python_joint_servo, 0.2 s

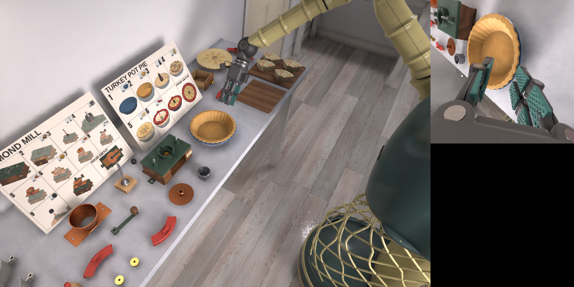R joints 132 9 25 89 22 -43 -7, 825 47 973, 0 64 -77, 0 -77 -64, 40. Torso joints 555. Base. Camera 314 902 1822, 37 -55 -75, -83 -56 0
arm.servo_j([2.300, 0.166, 0.435, 1.547, 0.390, -0.748, -0.121])
arm.gripper.move(0.040)
torso.move(0.555)
base.move(0.000, 0.000, 0.000)

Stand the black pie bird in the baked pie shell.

arm.servo_j([2.301, 0.164, 0.429, 1.543, 0.387, -0.755, -0.119])
